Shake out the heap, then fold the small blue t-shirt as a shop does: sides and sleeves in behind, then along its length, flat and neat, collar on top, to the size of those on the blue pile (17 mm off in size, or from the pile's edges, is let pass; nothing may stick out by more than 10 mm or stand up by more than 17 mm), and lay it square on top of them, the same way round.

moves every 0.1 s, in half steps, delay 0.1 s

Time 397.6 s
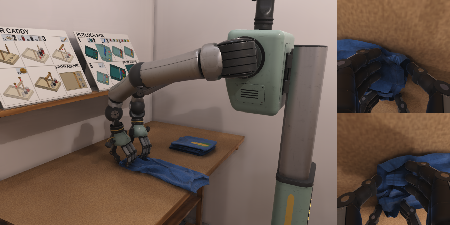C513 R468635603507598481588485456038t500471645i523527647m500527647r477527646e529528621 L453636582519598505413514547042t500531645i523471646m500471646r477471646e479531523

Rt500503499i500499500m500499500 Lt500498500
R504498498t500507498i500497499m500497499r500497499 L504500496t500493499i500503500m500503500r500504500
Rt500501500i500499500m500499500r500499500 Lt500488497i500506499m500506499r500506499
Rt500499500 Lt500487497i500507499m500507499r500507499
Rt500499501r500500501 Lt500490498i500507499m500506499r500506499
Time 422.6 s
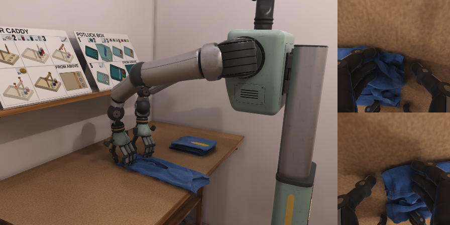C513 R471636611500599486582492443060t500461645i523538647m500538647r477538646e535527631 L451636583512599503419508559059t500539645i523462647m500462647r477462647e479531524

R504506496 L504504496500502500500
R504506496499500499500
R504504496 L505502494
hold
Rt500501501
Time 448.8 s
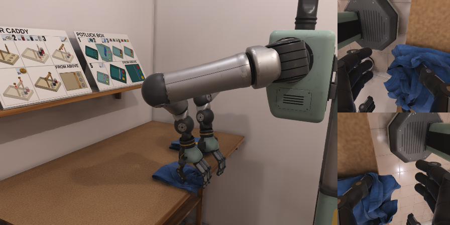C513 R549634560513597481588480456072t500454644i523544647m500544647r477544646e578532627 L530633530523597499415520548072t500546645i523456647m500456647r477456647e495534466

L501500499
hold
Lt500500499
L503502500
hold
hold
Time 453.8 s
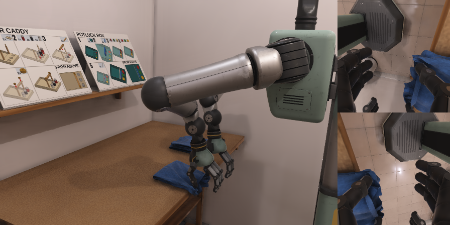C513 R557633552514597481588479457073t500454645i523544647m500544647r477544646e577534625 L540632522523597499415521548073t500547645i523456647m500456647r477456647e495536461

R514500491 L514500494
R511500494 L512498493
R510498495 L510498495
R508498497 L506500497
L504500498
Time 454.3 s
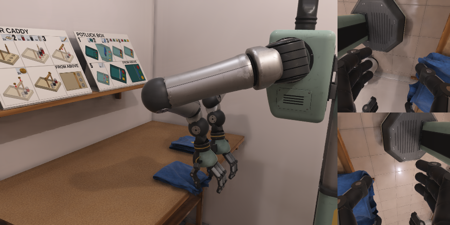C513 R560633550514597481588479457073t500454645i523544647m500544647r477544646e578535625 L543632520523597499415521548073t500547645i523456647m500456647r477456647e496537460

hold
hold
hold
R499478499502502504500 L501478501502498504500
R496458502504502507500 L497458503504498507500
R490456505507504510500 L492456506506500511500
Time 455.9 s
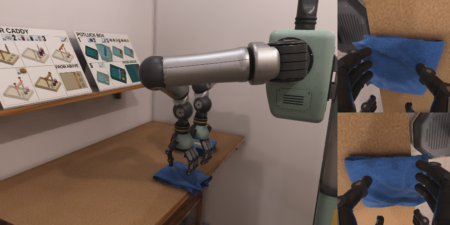C513 R532622566492600496583504445073t500454645i523544647m500544647r477544646e574523626 L515621539501600508416496554073t500547645i523456647m500456647r477456647e493522468

R444510530509500508500 L445510539505500513500
R447516530509502508500 L447516536506500511500
R451518526507502510500 L453520530506498511500
R461516518506500508500 L464518524505498510500
R475512512504500504500 L476510516503500506500
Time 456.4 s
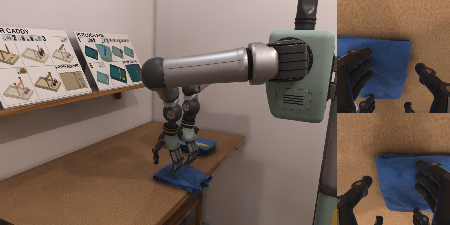C513 R517626574485599503582514445073t500454645i523544647m500544647r477544646e571524623 L500625549490599512416485553073t500547645i523456647m500456647r477456647e494524473

R490506505503500503500 L488504507
R500500500
hold
hold
hold
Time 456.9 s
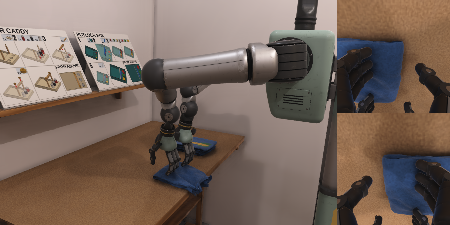C513 R514627575483598505582517445073t500454645i523544647m500544647r477544646e570525621 L497627550489599513417484553073t500547645i523456647m500456647r477456647e494525475

R500504500 L503502500
R501508499 L503508500
R503510500 L503510500
R503510500 L501510499
R503510500 L501510499
R503508500 L501510499
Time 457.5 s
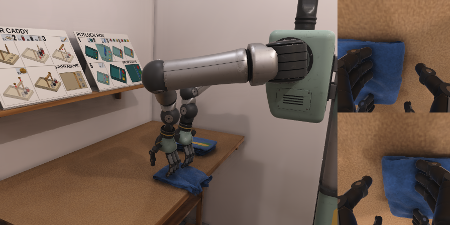C513 R514629575483598505582517445073t500454645i523544647m500544647r477544646e570526621 L497629550489598513417484553073t500547645i523456647m500456647r477456647e494526475

R501508499 L501510499
R501508499 L501508499
R501508499 L501508499
R501508499 L501510499
R503510500 L501510499
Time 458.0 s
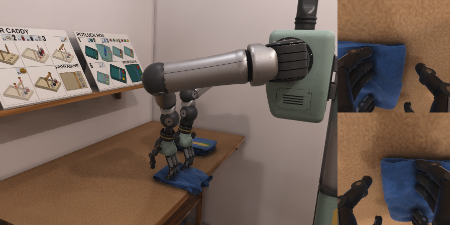C513 R514632575483598505582517445073t500454645i523544647m500544647r477544646e570528621 L497632550489599513417484553073t500547645i523456647m500456647r477456647e495528475

R503510500 L501510499r500499500
R501498499 L501498499
Li500499499
Rr500501500 Lm500499500
Ri500501500 Li500499500r500498500
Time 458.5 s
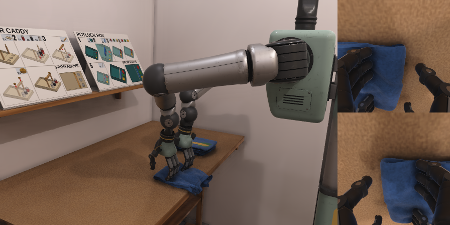C513 R514633575483599505582516445073t500454645i523544647m500544647r477544646e570528620 L497633550489599513417484553073t500547645i523456647m500456647r477456647e495528475

Rr500502500
Lr500498499
Rr500502501
hold
L501500499
hold
Lr500499501
L501500499
hold
R500502500r500501499
L500500500
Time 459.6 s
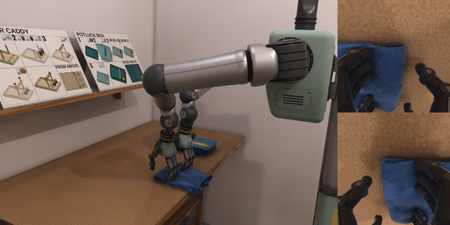C513 R514633575483598505582516445073t500454644i523544647m500544647r477544647e570528620 L497633550489599513417484553073t500547645i523456647m500456647r477455647e495528475

R499500501 L496500502
R497498503 L493500504
R496500502r500501500 L493500504
R494500503 L493500504
L493498504r500501500
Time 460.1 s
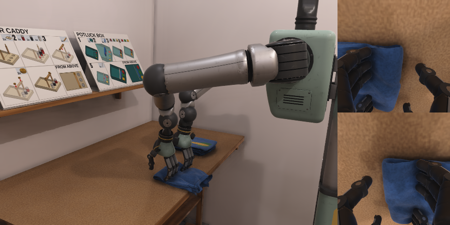C513 R513633576483599504582516445074t500454644i523545647m500545647r477546646e570528620 L495633551489599513417484553074t500547645i523455647m500455647r477453647e495528476

R496498504 L493498504r500502500
R496500504 L495500506r500503500
R496500504r500499501 L495500506
R497500503 L494498503r500503500
R496498502 L494498503r500503500
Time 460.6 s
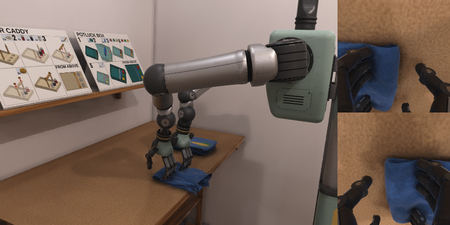C513 R512633577483599505582516445074t500454644i523545647m500545647r477546647e570528620 L493633553489599513417484553074t500547645i523455647m500455647r477454647e495528477

R496500502i500499500m500499500r500498500 L493500504r500503500
R497500503 L496500504
R499500501r500498500 L497500503m500501500r500502500
Rr500498500 L497498503
Ri500498500
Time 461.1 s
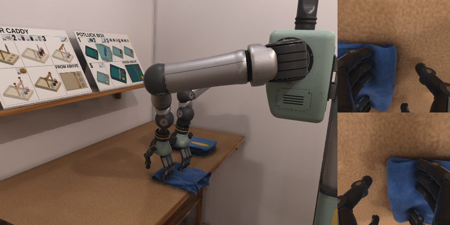C513 R511633578483599505582516445073t500454644i523545647m500545647r477545647e570528620 L492633554489599513417484553074t500547645i523455647m500455647r477456646e495528478

Rr500498500
L501500499
Rr500498500
hold
Rm500499500
Lr500500501
Lm500502501
Lm500502501
Rr500499500 Lm500502500
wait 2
Lr500500499
hold
R500500500
R499500501 L500500500
R499500501 L499500501
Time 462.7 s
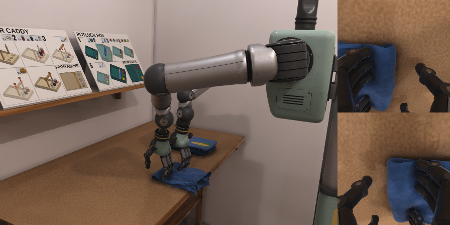C513 R511633578483598505582516445073t500454644i523544647m500545646r477544647e570528620 L491633554489599513417484553073t500547645i523455647m500456647r477456646e496528478

R497500503r500500499 L497500503
R496500504 L496500504
R494500503 L494500503m500500499
R494498503r500500501 L493500504
R496498502r500500501 L493498504
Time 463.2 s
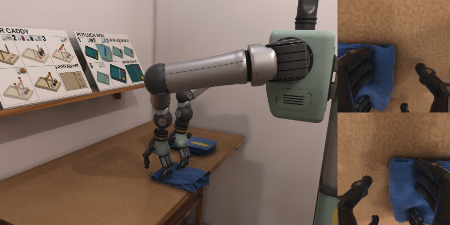C513 R509633579483599505582516445073t500454644i523544647m500545646r477544646e570528619 L490633555489599513417484553073t500547645i523455647m500456646r477455646e496528479

R494500503m500499501 L496498504
R496500504 L496500504m500501501
R497500503 L494500503
R497500503r500499500 L494500503r500500501
R496500502i500500499m500498500 L497500503
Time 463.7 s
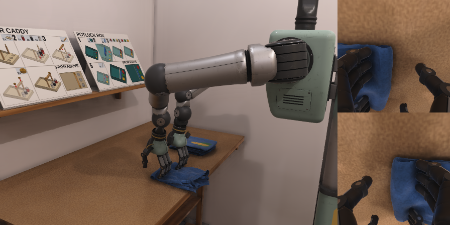C513 R508633580483598505582516445073t500454644i523544647m500545647r477545647e569528619 L488633556489599513417484553074t500547645i523455647m500455647r477455646e496528480

R497500503i500500499 L499500501
R499500501i500501500m500498499r500499500 L499500501r500502500
hold
Lm500502500r500503500
hold
hold
Ri500499500 Lr500503500
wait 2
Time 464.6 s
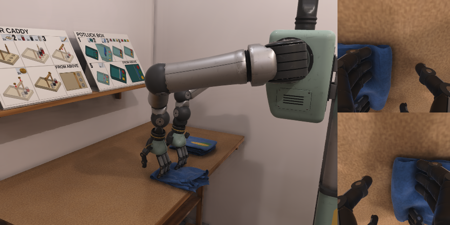C513 R507633580483598505582516445073t500454644i523545646m500544647r477545647e569528619 L488633556489599513417484553073t500547645i523455647m500455647r477455647e496528481

Rm500500501
Rm500500501
Ri500499501r500499500
hold
Rm500500499
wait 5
R501476499 L501476499r500503500
R503454500t500499500i500501499m500501500r500500501 L503452500t500501500i500499500r500501500
R506450497r500501500 L504448498501500501500m500500501
R511458494500500503500i500502500 L511456494503500503500t500502500i500498500m500497500r500497500
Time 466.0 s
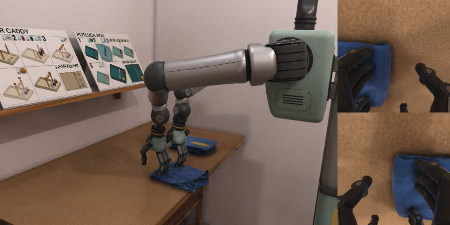C513 R507629580483598505582517445073t500454644i523544647m500544646r477544647e569525620 L487628556489598513417484553073t500547645i523455647m500456647r477457647e495526480

R525470488t500497500i500503500m500503500r500503499 L526472481503498503500t500503500i500497500m500496500r500495500
R545482479502498504500t500499500i500501500m500501500r500501500 L549484469503498503500t500502500i500499500r500497500
R563488468500498506500t500496500i500504500m500504500r500504500 L566492455504498504500t500504500i500496500m500495500r500495500
R574492462500498506500t500499500i500501500m500501500r500501500 L579494448504498504500t500502500i500498500m500498500r500498500
R577496459500498506500t500496500i500504500m500504500r500504500 L580496446506498503500t500504500i500495500m500496500r500495500
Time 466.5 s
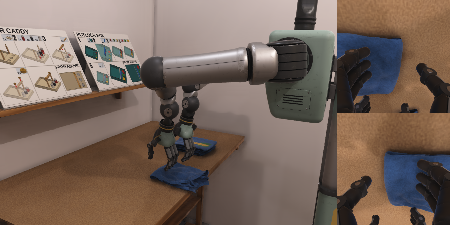C513 R516622576480598505582520446077t500452645i523547647m500546646r477547647e573523625 L497622550486598516417479551079t500549645i523453647m500452647r477453647e493523472

R577498459500498506500t500499500i500501500m500501500r500501500e507504507 L578500447506498503500t500501500i500499500m500499500r500499500e499506469
R575500461502498507500t500496500i500504500m500504500r500504500 L578502449506496505500t500504500i500496500m500496500r500496500
R578502461503498508500t500499500i500501500m500501500r500501500 L582504451507496507500t500502500i500499500m500499500r500499500
R578504461502498510500t500496500i500504500m500504500r500504500 L579504451507496507500t500505500i500496500m500496500r500496500
R574504462502496510500t500499500i500501500m500501500r500501500e485508483 L573506451507496507500t500502500i500499500m500499500r500499500
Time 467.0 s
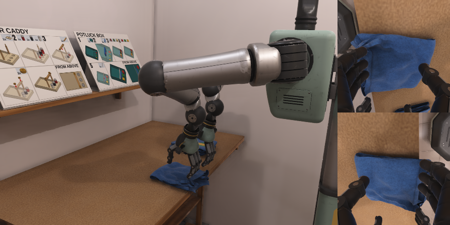C513 R536622565473596505581526447084t500448645i523551647m500550646r477550647e575525626 L518622537481596522416472547087t500553645i523448647m500448647r477449647e493526464

R557508471503496508500t500496500i500503500m500504500r500504500e479506478 L550512464509494511500t500504500i500496500m500496500r500496500
R536512482505498510500t500499500i500501500m500501500r500501500e482516475 L528522479509494514500t500501500i500499500m500499500r500498500
R519522488506498514500t500496500i500504500m500504500r500504500e484524476 L510536490510494518500t500504500i500496500m500496500r500495500
R511528494508498515500t500499500i500501500m500501500r500501500e488532475 L499548499513492521500t500502499i500499499m500499499r500499499
R507526496507498512500t500496500i500504500m500504500r500503500 L494548500510494518500t500505499i500496499m500495499r500496499
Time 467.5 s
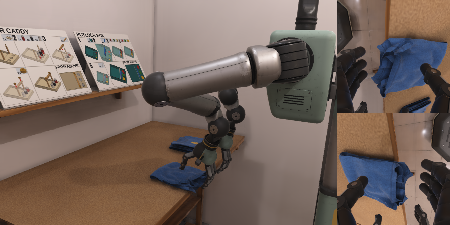C513 R549625559462592508579536451090t500446645i523553647m500553646r477553647e571529620 L529627529469590529418459540093t500556646i523445647m500445647r477445647e495535466

R506518497506498508500t500493500i500506500m500506500r500506500 L493536502507496512500t500507500i500493500m500493500r500493500
R504508498t500490500i500509500m500509500r500509500 L496518502504498507500t500510500i500490500m500490500r500490500
Rt500489500i500510500m500510500r500510500 Lt500509500i500492500m500492500r500492500
L503498500
hold
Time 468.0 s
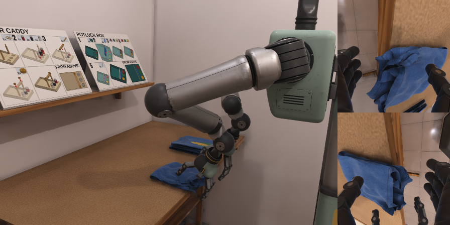C513 R550629558456589511577543453109t500436645i523563647m500563647r477563647e569534617 L527635529459585533421448534114t500566645i523435647m500435647r477435647e497541466

Lt500501500
hold
R501500496 L504498498i500499500
R498516490503506503500t500498500i500501500m500502500r500502500e476506467 L510500490500500503500t500501500i500498500m500498500r500498500
R494532486506512508500m500501500e454512432 L515502481502500504500m500499500
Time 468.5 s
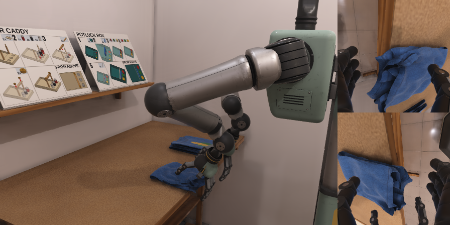C513 R550629558456589511577543453117t500432645i523567647m500567647r477566647e569534617 L527635529459585533421449534118t500569645i523434647m500433647r477433647e497541466

R487540485512516514500t500496500i500504500m500504500r500504500e442522399 L519506477503498506500t500504500i500496500m500496500r500496500
R480540487513518515500t500499500i500501500m500501500r500501500e441514379 L519506477504498507500
R472526498509512511500t500497500i500502500m500503500r500502500e458486416 L515504484
R466510512504506504500i500501500m500501500e481470479
R463504525501502499500e501470523
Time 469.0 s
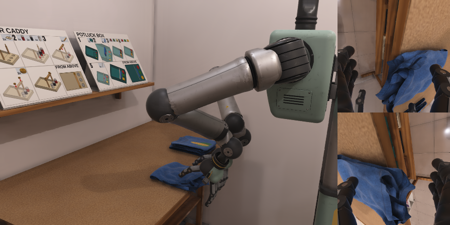C513 R544639556449583524565555448124t500429645i523570647m500570646r477570647e556536593 L531637524455582535424444532126t500573645i523429646m500429646r477429646e499545465

R459502532501500499500e508472538 Le499498504
R466500528501500499500e516486545
R475498521e520498546
R489498512e515500531
hold
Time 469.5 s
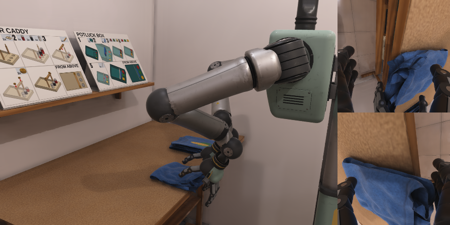C513 R534640563451583526565555448126t500426645i523571647m500571646r477571647e558532601 L531637524455582535424444533126t500573645i523429646m500428646r477429646e499545465

hold
R501498499
hold
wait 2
L503496503
hold
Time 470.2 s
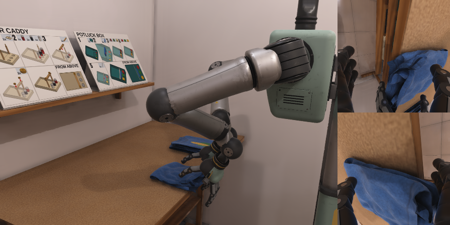C513 R534640563450583526565555448126t500426645i523571647m500571646r477571647e559532602 L531637524455582535424444532126t500573645i523429646m500428646r477429646e499544466

hold
hold
R504498498t500502500m500499500
R506496497t500506502i500498501m500497501r500498501
R507494496t500502500i500499500m500498500r500499500
R508494494t500504500i500496500m500495500r500495500
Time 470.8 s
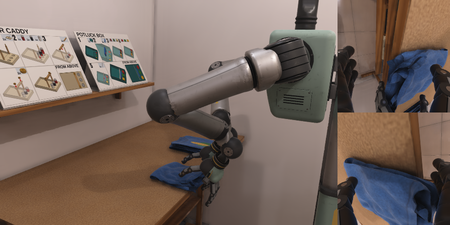C513 R534639563450583526565555448124t500428645i523571647m500570647r477571647e559532602 L531636524455582535424444532126t500573645i523429646m500428646r477429646e499545465

R510492493t500506500i500494500m500493500r500493500
R510492493t500509500i500491500m500495500r500491500
R510494493t500510500i500490500m500495500r500490500
R511494494i500490500m500493500r500490500
R511492494t500506500i500491500m500491500r500491500
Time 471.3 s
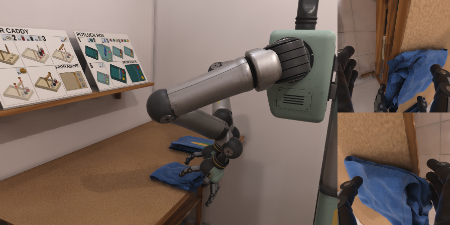C513 R536638561450583525565555448106t500438645i523560647m500562647r477560647e558533601 L531636524455582535424444532126t500573645i523429646m500428646r477429646e499545465

R510492495501500501500t500506500i500491500m500489500r500496500
R508492494t500506500i500496500m500489500r500496500
R510494493500500500500t500507500i500495500m500489500r500494500
R510494493t500508500i500495500m500495500r500490500
R508494494499500499500t500508500i500492500m500495500r500489500e494490495
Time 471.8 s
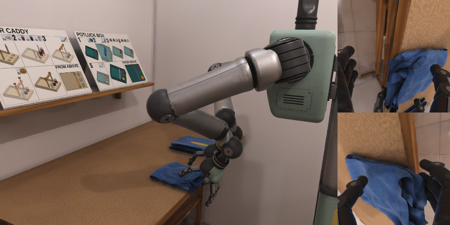C513 R538636560450583526565555448083t500446646i523550647m500547647r477551647e558534599 L531636524455582535424444532126t500573645i523429646m500428646r477429646e499545465

R508494494t500508500i500490500m500494500r500489500e488482492
R508494494t500508500i500489500m500491500r500489500e488484486
R510494495500500497500t500508500i500489500m500489500r500489500e491484489
R510494495t500508500i500489500m500489500r500495500
R507496496t500508500i500495500m500490500r500495500
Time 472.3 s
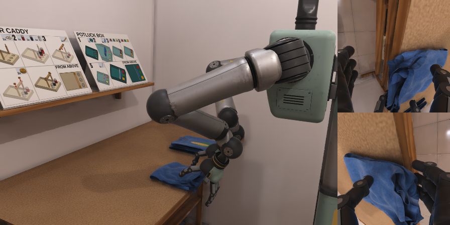C513 R540635558451584525566554448062t500457646i523536647m500537647r477535647e555531595 L531636524455582535424444532126t500573645i523429646m500428646r477429646e499545465

R506496497t500510499i500494499m500495499r500494499e494492497
R506496497t500507499i500498499m500499499r500498499e491486492
Ri500495499m500497499r500497499e494490495
R503498500500500500500i500498500m500498500r500498500
Rt500504500
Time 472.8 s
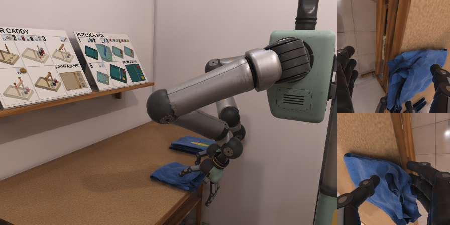C513 R541634557452584525566554448043t500467645i523528646m500528646r477529646e554529593 L531636524455582535424444532126t500573645i523429646m500428646r477429646e499545465

Rt500505499i500499500
Rt500501500i500500501m500500501
R503500500499500499500t500502500i500498500m500498500r500497500
R501500499496500496500t500502500i500499500m500499500r500499500
R500498500496500493500t500506499i500497499m500497500r500497500
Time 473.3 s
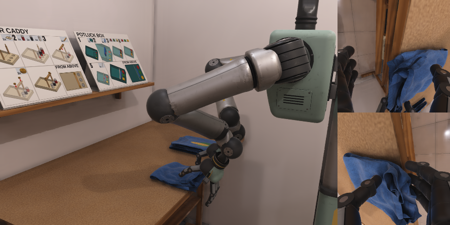C513 R541635557452584524567553448038t500471645i523527647m500527647r477527646e554529594 L531636524455582535424444532126t500573645i523429646m500428646r477429646e499545465

R500498500496500493500t500501500i500498500m500498500r500499500
R500498500494498492500t500503500i500495500m500495500r500496500
R500498500494498492500t500504500r500496500
R500498500494500495500i500495500m500495500r500496500
R500500503497500497500t500504500r500496500
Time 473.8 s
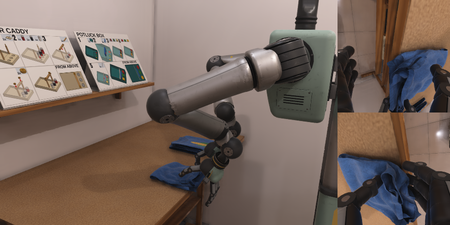C513 R540635557458589520571546446029t500475644i523522646m500522646r477523646e556525600 L531636524455582535424444532126t500573645i523429646m500428646r477429646e499545465

R500500503t500503500i500495500m500496500r500496500
R499500501t500503500r500496500
R499500501t500503500i500496500m500496500r500496500
R499500501t500503501i500497500m500496500r500496500
R499500501t500503501i500496500m500495500r500496500
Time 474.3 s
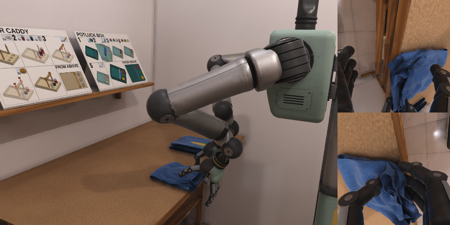C513 R540635558459589519571544445021t500479644i523517646m500517646r477518646e557525602 L531636524455582535424444532126t500573645i523429646m500428646r477429646e499545465

R499500501501500501500t500504500r500496500
Rt500505500
Rt500505498i500498499m500498499r500498499
R503500500t500511496i500494498m500494498r500495498
Rt500515493i500491497m500491497r500492497
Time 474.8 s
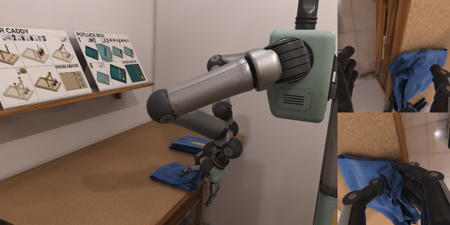C513 R539635558459589519571545446010t500485645i523512646m500512646r477513646e557525602 L531636524455582535424444532126t500573645i523429646m500428646r477429646e499545465

hold
Rt500511495
Rr500496499
hold
Rr500496499
Rm500491497
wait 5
Rt500511495
hold
hold
Ri500498499
hold
hold
R504498501 L506498503
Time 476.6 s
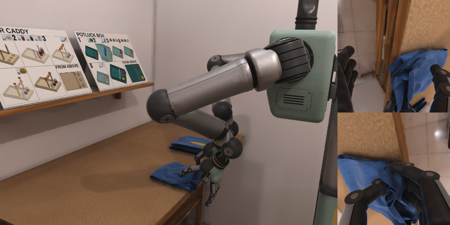C513 R539635558459589519571545446004t500490643i523504644m500511646r477507645e557525602 L531636524455582535424444532126t500573645i523429646m500428646r477429646e499545465

R507498504499498501500i500499500 L507500504
R511500505 L507500507
R514500508500496500500e513508518 L509500511500500503500
R514498508500494500500e518510525 L509500511
R514498508e519514529 L510500510
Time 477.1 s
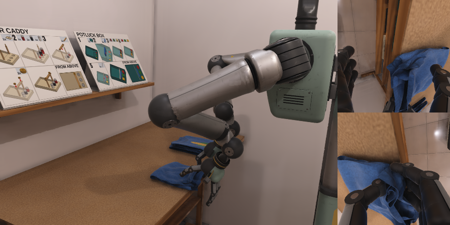C513 R541636559458589518572545447004t500490643i523504644m500512646r477507644e558526604 L532637526454582535424444533126t500573645i523429646m500428646r477429646e501550463

R514498508500496500500e521514528 L510498510
R513498509e519512526 L510500510
R512498511500496500500e521508528 L509500511
R513500509500496500500e522510526 L509500511500500503500e518528492
R512498508501496501500e522512526 L510500510e520528494
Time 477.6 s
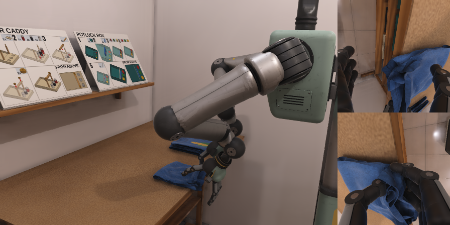C513 R544635562458589517574544450004t500490643i523504644m500512646r477507644e563529611 L534637528454582535424444533126t500573645i523429646m500428646r477429646e505557461

R513498507501496501500e522510523 L510498510e517522497
R513498509500496500500 L510498512e517518499
R513498509500496500500 L509498511e516516498
R513498507500496500500e519500521 L509498508e511514497
R511498505500496500500e522506523 L507500507499500501500i500499500r500499500e510512495
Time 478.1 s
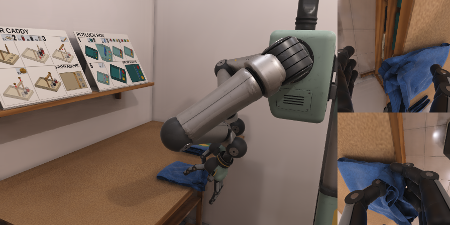C513 R546635564457589515576545452004t500490643i523504644m500512646r477507644e568531617 L536638531453581534425443533126t500573645i523429646m500428646r477429646e510564459

R509498505 L506500505e507508498
R507498504 L506498505
Lt500501500
L503498500
hold
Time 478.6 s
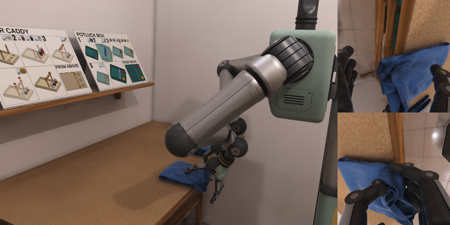C513 R548635566457589514577545454004t500490643i523504644m500512646r477507644e571531620 L537638533453581534425443533126t500573645i523427646m500428646r477428646e513567457

hold
hold
R504500498500498500500
L500502503m500499500
R503498500 L497506509499498501500
L491508516499496501500m500499500r500499500
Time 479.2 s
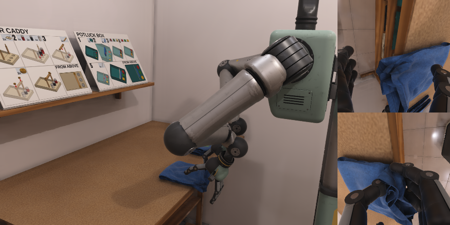C513 R549635566457589514577545455004t500490643i523504644m500512646r477507644e572531621 L537638534452581534425442533126t500574645i523427646m500428646r477428646e512567459

L485508519499494501500
R501498499 L475504523499496501500
L472502524i500499500
L468498522i500500501r500501500
L468498522i500500501
